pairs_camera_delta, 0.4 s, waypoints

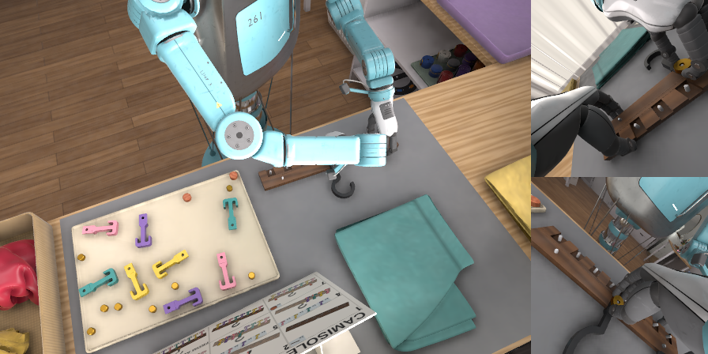R 180 -41 994, 4 49 87, -34 -81 48, 15, tips 14 36 123, 22 65 124, 4 68 125. L 313 -97 1031, 4 49 87, -37 -80 47, 50, tips 15 -14 124, 21 -78 125, 4 -79 126. Base. Camera 880, -5 -49 -87

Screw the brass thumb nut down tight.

R: position x=+0 y=-1 z=+0 rotation rx=+0.4 ry=+3.5 rz=+6.3 grip=-15 thumb thumb_x=+7 thumb_y=+29 thumb_z=-14 index index_x=-2 index_y=-15 index_z=-5 middle middle_x=+0 middle_y=-15 middle_z=-5 | L: position x=-1 y=+0 z=+0 rotation rx=+0.0 ry=-0.2 rz=-0.2 grip=-15 thumb thumb_x=+6 thumb_y=-36 thumb_z=-9 index index_x=-1 index_y=+23 index_z=-5 middle middle_x=+0 middle_y=+11 middle_z=-2
